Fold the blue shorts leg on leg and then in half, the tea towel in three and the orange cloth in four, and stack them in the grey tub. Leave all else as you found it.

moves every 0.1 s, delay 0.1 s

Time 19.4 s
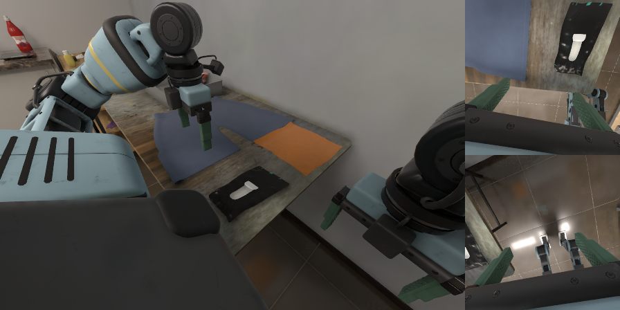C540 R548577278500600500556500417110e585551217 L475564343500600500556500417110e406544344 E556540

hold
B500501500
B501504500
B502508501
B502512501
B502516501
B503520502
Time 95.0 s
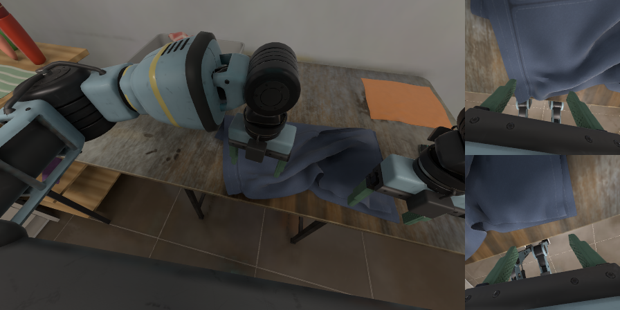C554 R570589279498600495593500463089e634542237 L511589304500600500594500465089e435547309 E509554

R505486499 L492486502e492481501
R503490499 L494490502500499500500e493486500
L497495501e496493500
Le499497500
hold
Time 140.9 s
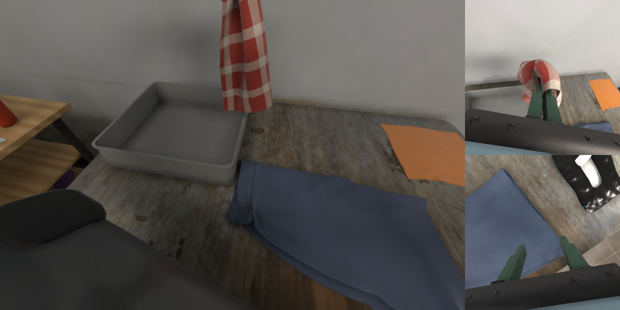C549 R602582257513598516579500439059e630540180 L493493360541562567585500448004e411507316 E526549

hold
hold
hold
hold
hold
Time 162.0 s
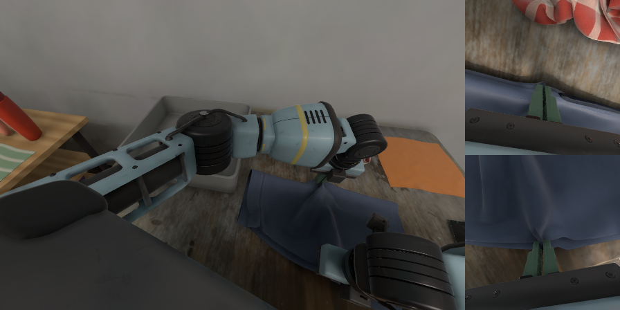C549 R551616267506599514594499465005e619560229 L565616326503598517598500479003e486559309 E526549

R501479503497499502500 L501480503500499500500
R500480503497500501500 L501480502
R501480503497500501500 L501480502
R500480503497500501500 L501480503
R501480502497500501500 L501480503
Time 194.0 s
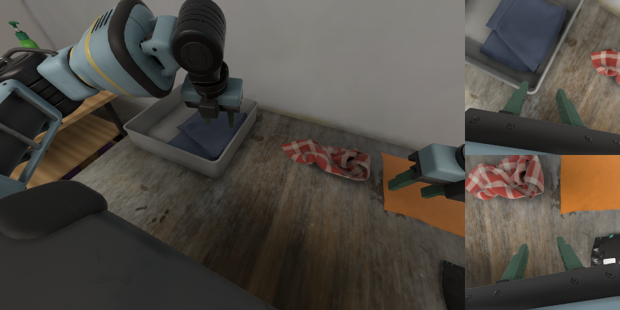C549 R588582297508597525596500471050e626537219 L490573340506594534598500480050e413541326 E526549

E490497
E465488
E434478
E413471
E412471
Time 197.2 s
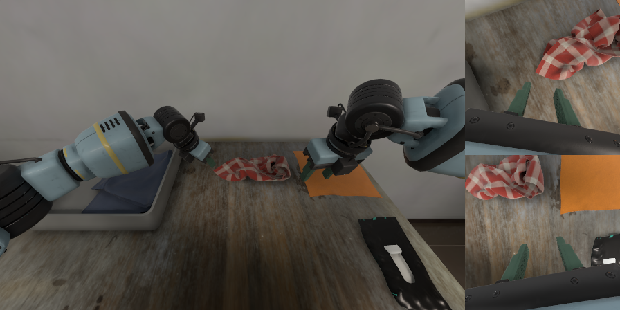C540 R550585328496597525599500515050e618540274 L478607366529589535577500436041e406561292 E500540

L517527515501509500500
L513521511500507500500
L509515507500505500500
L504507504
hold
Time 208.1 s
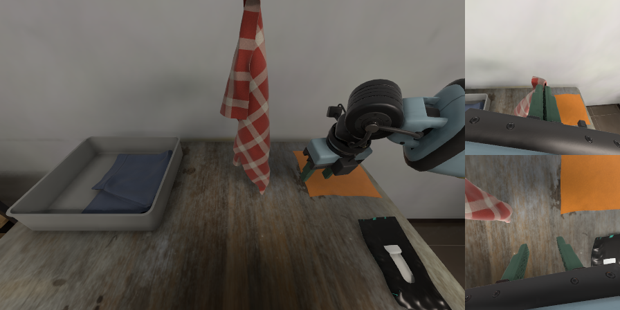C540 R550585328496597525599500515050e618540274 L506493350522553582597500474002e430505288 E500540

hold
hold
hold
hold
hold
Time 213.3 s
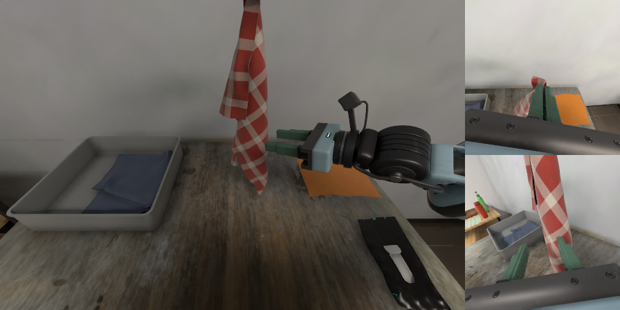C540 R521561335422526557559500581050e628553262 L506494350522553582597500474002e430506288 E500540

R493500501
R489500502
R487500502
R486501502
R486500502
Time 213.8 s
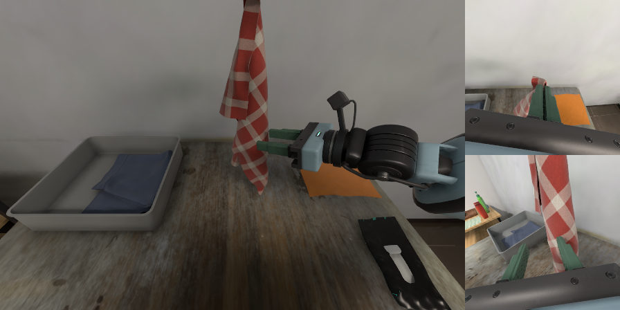C540 R516561336422526557559500581050e625554266 L506494350522553582597500474002e430506288 E500540

R486500502
R486500502
R486500502
R486499503
R487499505
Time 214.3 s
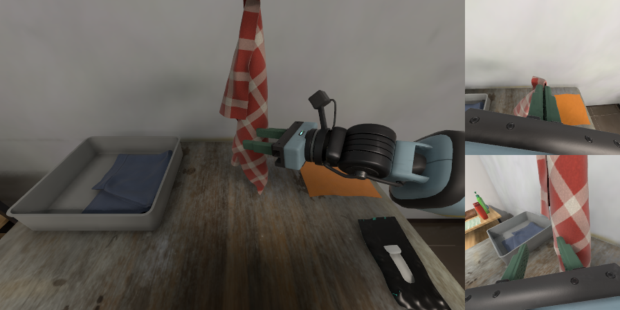C540 R508561337422526557559500581050e620557271 L506494350522553582597500474002e430506288 E500540

R490500509
R492500511
R494499512
R495499513
R496499514
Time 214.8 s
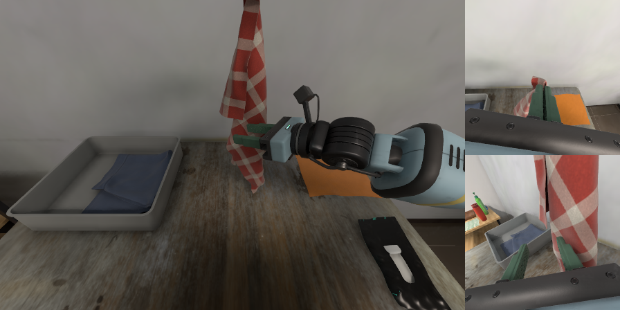C540 R504561343422526557559500581050e615558276 L506494350522553582597500474002e430506288 E500540

R497500514
R499500514
R499499511
R499499508
hold
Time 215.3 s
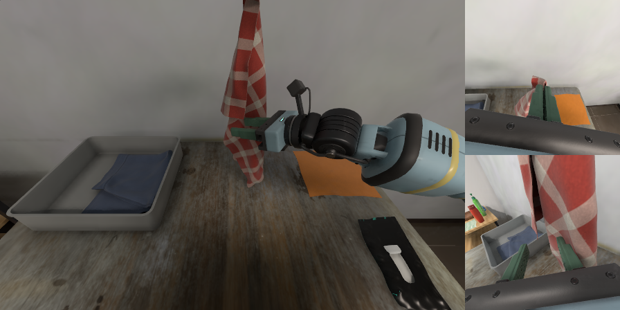C540 R502561349422526557559500581050e611556280 L506494350522553582597500474002e430506288 E500540

hold
hold
hold
hold
hold
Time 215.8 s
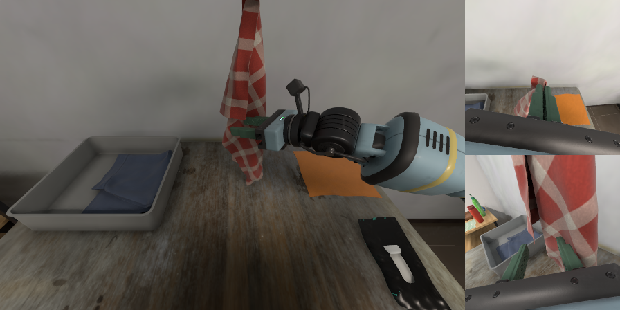C540 R502561350422526557559500581050e611556280 L506494350522553582597500474002e430506288 E500540

hold
hold
hold
hold
hold
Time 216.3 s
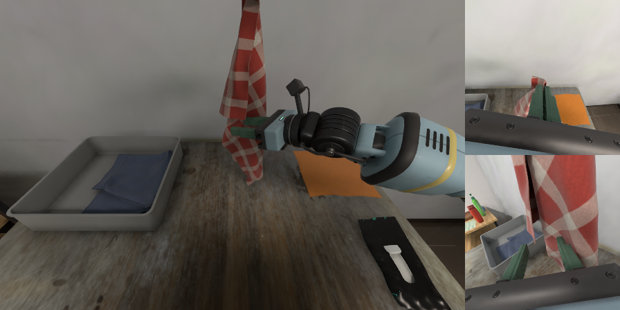C540 R502561350422526557559500581050e611556280 L506494350522553582597500474002e430506288 E500540

hold
hold
hold
hold
hold
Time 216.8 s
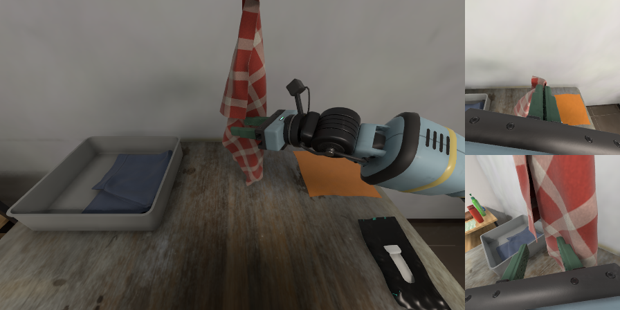C540 R502561350422526557559500581050e611556280 L506494350522553582597500474002e430506288 E500540

hold
hold
hold
hold
hold
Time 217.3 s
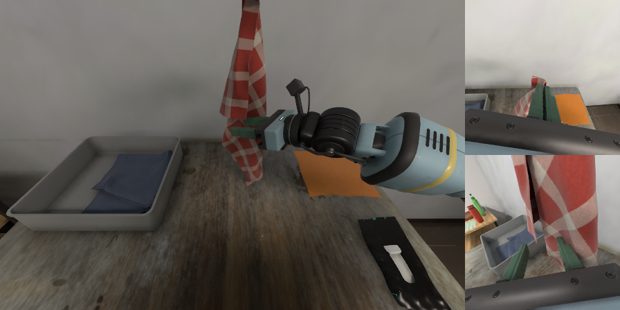C540 R502561350422526557559500581050e611556280 L506494350522553582597500474002e430506288 E500540

hold
hold
R500498500
R499495501500500500503e500494501
R498492501500500500503e499492502
R497490501500500500493e499492502
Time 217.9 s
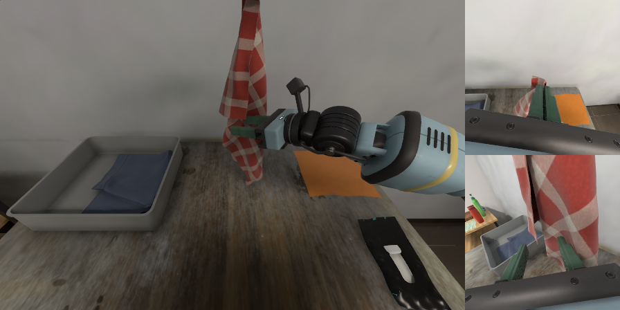C540 R502560350422526557559500581053e611554280 L506494350522553582597500474002e430506288 E500540

R497489501
R497489501500500500492
R498492501
R499494500
R499497500
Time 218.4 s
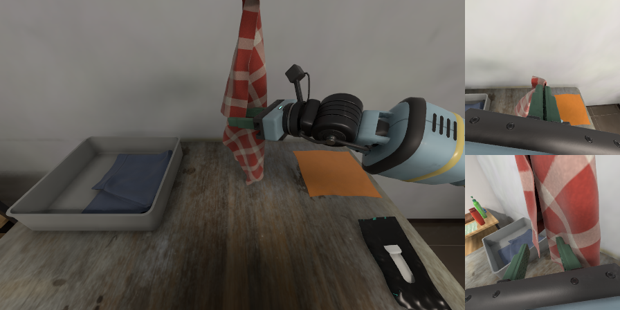C540 R501554351422526557559500581045e610551281 L506493350522553582597500474002e430505288 E500540

hold
hold
hold
hold
hold
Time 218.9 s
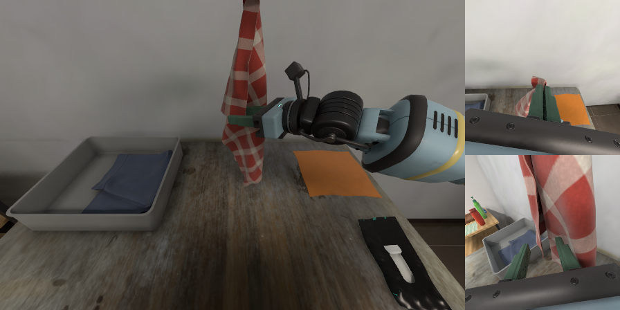C540 R500553351422526557559500581045e609550282 L506493350522553582597500474002e430505288 E500540

hold
hold
hold
hold
hold
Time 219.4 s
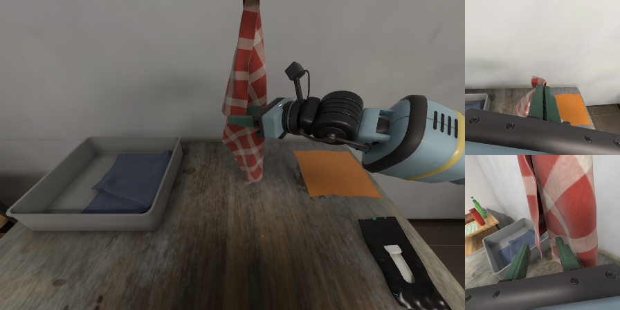C540 R500553351422526557559500581045e609550282 L506493350522553582597500474002e430505288 E500540

hold
hold
hold
hold
hold
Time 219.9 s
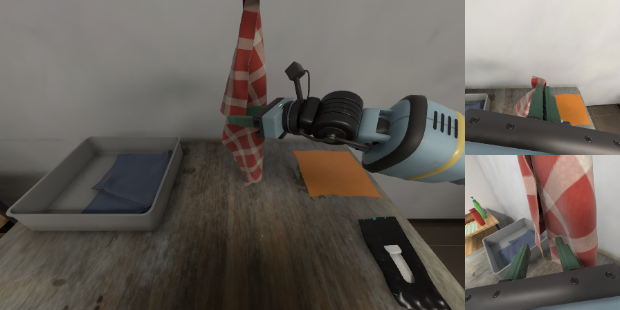C540 R500553351422526557559500581045e609550282 L506493350522553582597500474002e430505288 E500540

hold
R500500500500500500460
R500500500500500500460
R500500500500500500460
R500500500500500500472
hold
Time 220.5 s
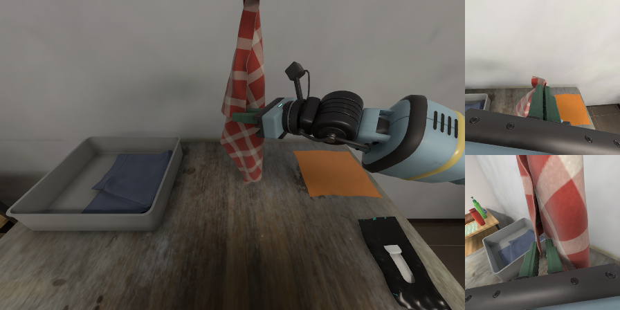C540 R500553351422526557559500581006e609550282 L506493350522553582597500474002e430505288 E500540

hold
hold
hold
hold
hold
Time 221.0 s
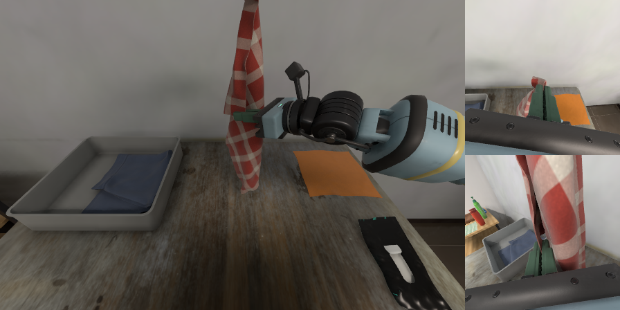C540 R500553351422526557559500581002e609550282 L506493350522553582597500474002e430505288 E500540

hold
hold
hold
hold
hold
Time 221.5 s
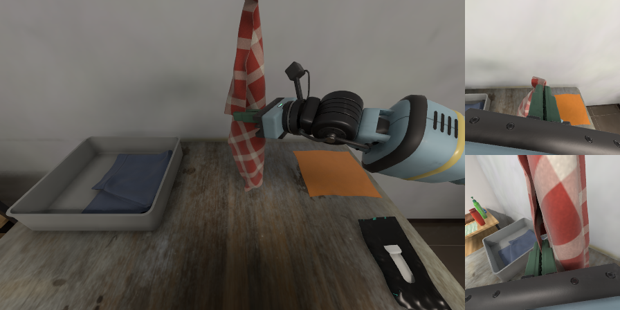C540 R500553351422526557559500581002e609550282 L506493350522553582597500474002e430505288 E500540

hold
hold
hold
hold
hold
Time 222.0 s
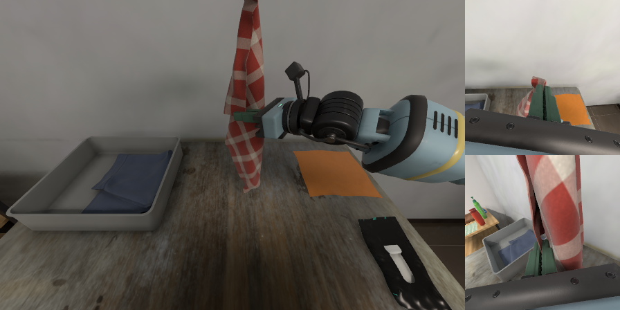C540 R500553351422526557559500581002e609550282 L506493350522553582597500474002e430505288 E500540

hold
hold
hold
hold
hold
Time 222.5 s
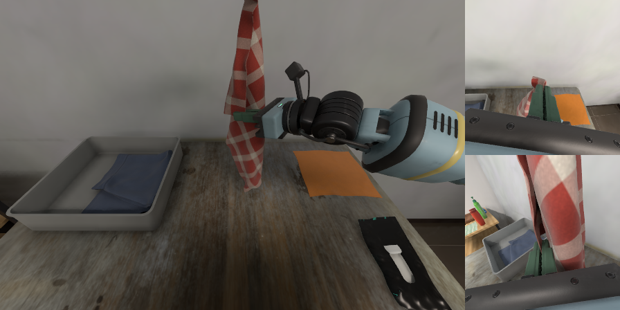C540 R500553351422526557559500581002e609550282 L506493350522553582597500474002e430505288 E500540

hold
hold
hold
hold
hold
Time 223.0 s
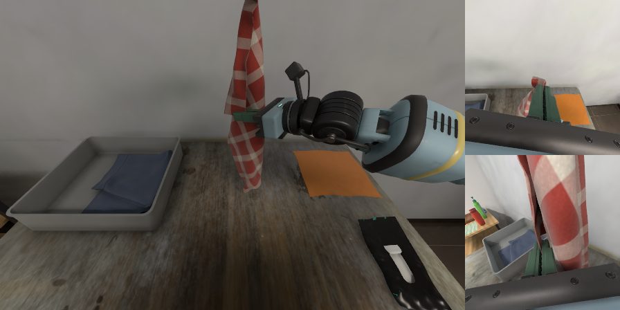C540 R500553351422526557559500581002e609550282 L506493350522553582597500474002e430505288 E500540

hold
hold
hold
hold
hold
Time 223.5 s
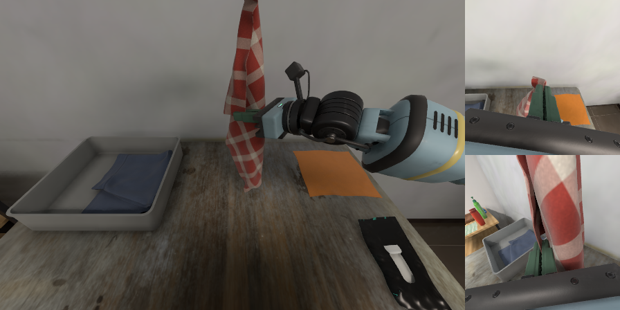C540 R500553351422526557559500581002e609550282 L506493350522553582597500474002e430505288 E500540

hold
hold
hold
hold
hold
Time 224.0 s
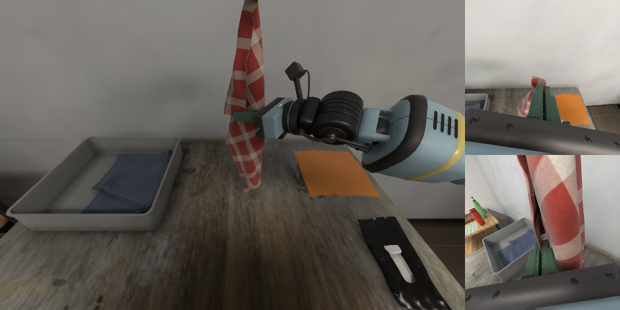C540 R500553351422526557559500581002e609550282 L506493350522553582597500474002e430505288 E500540

hold
hold
hold
hold
hold
R506499495501501499500 L497500498
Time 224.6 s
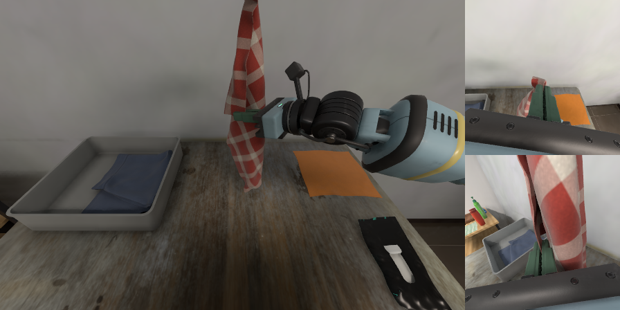C540 R500553351422526557559500581002e609550282 L506493350522553582597500474002e430505288 E500540

R512498490501503497500 L494500496500500501500
R518495484501504495500 L491501493499501501500
R521493481501504494500 L489501492499502501500
R523491480501504494500 L488501491499502501500
R523490480501505493500 L487501491499501501500
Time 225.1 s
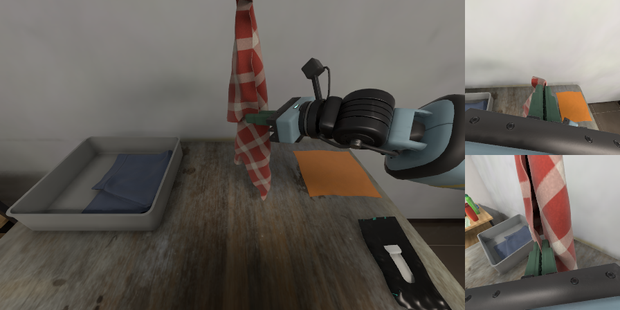C540 R509551343428531562563494577002e615549277 L501494348523554581596501472002e426506288 E500540

R523488481501505492500 L487501491499501501500
R523488482501505492500 L487502491499502502500
R523486483501505493500 L487503490499502502500
R522484484500505493500 L486503490499502501500
R521482485500505492500 L486503490499502501500
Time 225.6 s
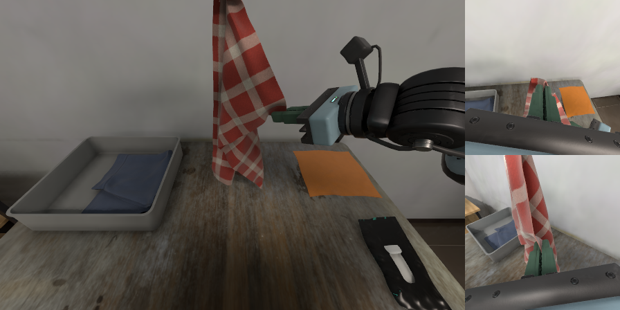C540 R521544333438538569569484571002e624543268 L494495342524556580595503469002e419507287 E500540

R520479487500505492500 L485504490499502502500e483501496
R518476489499505492500 L485504491
R516474492499505492500 L486504491499502501500
R514473494499505493500 L488506491499502501500
R512471496499505493500 L488505491499502501500
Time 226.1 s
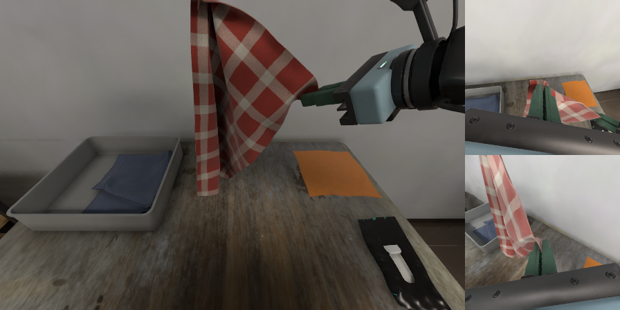C540 R530533328450546573572475565002e627533263 L487497338526557578594504466002e410509286 E500540

R509470497499504493500e493475500 L487505491499502502500
R506470499499504493500e490475503 L487506491
R502469500499504493500 L486507490499501501500
R499469501498505493500 L486507490499502502500
R495470503498505493500 L485508491499502502500
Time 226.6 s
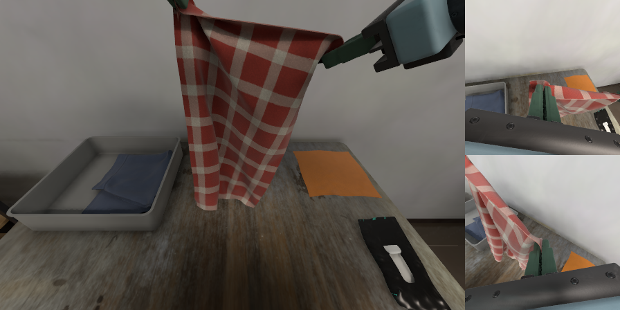C540 R535516326463554575573467560002e622521265 L480501332527559576593506463002e402512284 E500540

R493472504498504493500 L486507491499502501500
R494478503498503495500 L489506493499502501500
R495484502499503497500 L493504495
L497502497
hold
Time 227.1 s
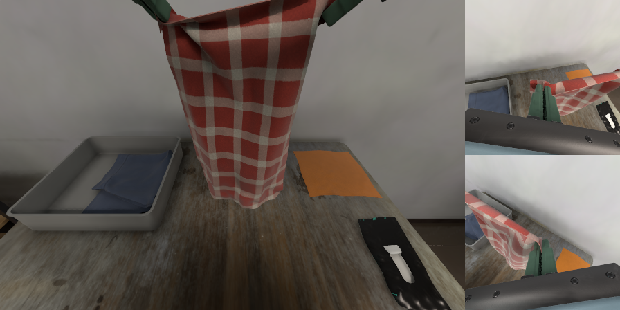C540 R531504327473560575573462557002e611510269 L474504328529560575591507459002e396515283 E500540

R502500501501500500500
hold
R501500500
hold
hold
